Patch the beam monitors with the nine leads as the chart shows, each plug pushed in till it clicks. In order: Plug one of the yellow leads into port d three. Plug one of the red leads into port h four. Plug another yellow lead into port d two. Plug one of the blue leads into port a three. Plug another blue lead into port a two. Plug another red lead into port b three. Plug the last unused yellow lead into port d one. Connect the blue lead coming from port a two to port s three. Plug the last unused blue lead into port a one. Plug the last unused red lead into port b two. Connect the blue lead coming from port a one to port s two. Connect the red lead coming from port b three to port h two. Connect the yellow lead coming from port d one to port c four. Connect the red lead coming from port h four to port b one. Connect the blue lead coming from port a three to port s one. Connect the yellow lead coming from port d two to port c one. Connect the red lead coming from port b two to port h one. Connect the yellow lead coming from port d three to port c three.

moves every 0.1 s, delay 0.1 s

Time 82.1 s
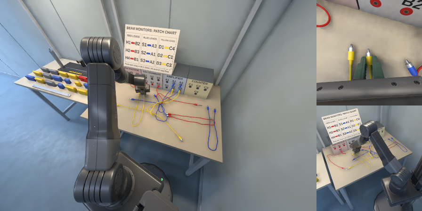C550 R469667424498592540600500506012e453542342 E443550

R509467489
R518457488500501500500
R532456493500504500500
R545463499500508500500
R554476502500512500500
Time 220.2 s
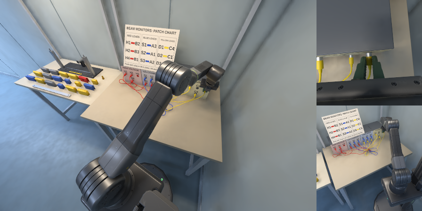C550 R589644408513592538595500468013e513559332 E443550

hold
hold
R500499503502500499500
R499499500501500499517
R498499500
hold
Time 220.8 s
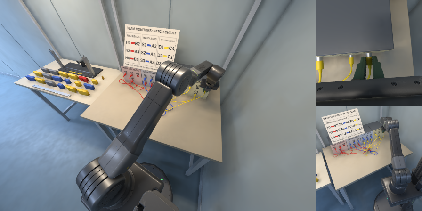C550 R589644408513592538595500468013e512558331 E443550

hold
R499498499501500500500
hold
R498498498
R496492495
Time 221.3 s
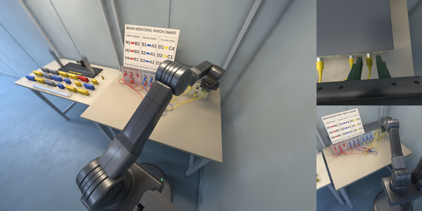C550 R589644408513591539595500468030e512558331 E443550

R494484491
R488474484
R479469479500500500540
R464473479
R451483481501500499500
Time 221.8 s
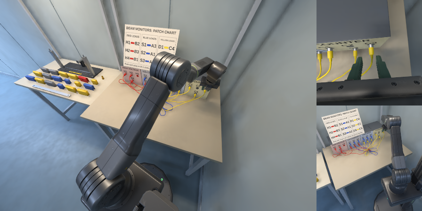C550 R582632400513591540595500468030e504542323 E443550

R444490483
R443492482501500500500
R443493482502500500500
R442494482
R442494483501500500500
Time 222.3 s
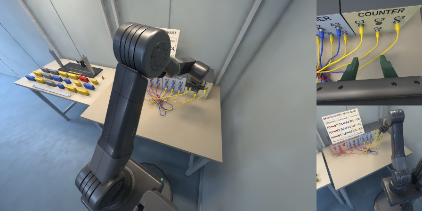C550 R552627390515589542595500468069e485523311 E443550

R443494483501500499500
R443494482502500499500
R442493482
R445492482501499500500
R450492483501499500500
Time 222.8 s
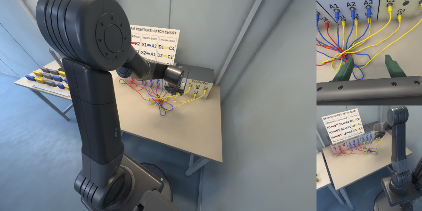C550 R522624381516588545595499468070e467512297 E443550

R458492485501500500500
R467492487
R477494490
R485496494
R493498497
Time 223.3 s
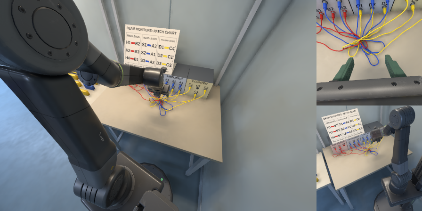C550 R504621374516587546595500468070e459508287 E443550

hold
R499500499
hold
hold
hold
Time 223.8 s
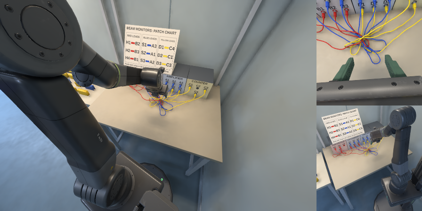C550 R502620374516588546595500468070e459508287 E443550

hold
hold
hold
hold
hold
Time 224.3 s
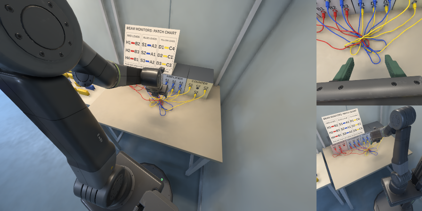C550 R502620374516588546595500468070e459508287 E443550

done
